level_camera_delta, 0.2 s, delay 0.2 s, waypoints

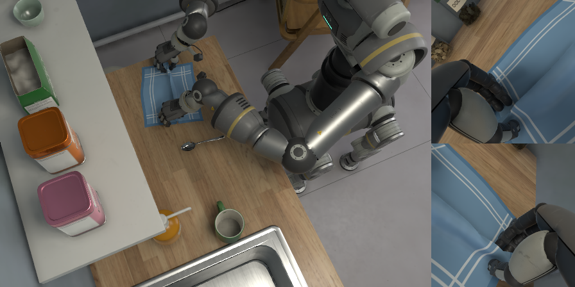R -153 1264 763, -2 100 -1, -97 -2 -24, 9, tips 13 29 103, 17 51 104, 4 51 104, -10 48 102, -24 49 92. L -126 1264 592, -1 100 -1, 100 1 4, 18, tips 13 -24 103, 18 -54 104, 4 -56 104, -11 -54 102, -23 -56 92. Camera 1275, 0 93 37, 100 0 0

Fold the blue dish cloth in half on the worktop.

R501505499500499500491t501508498i500494499m500497500r500498500l500500500 L499504501501500500484t501491498i500507499m500505500r500505500l500504500
